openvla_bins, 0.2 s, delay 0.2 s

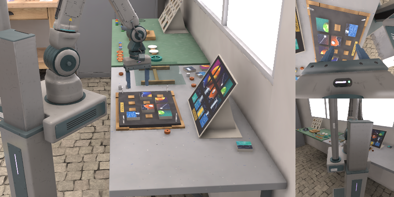R -43 -63 1748, 2 92 39, -94 14 -30, 70. Base. Camera 822, 0 -91 -41

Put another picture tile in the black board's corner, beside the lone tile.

134 144 92 125 109 117 163 128 128 128
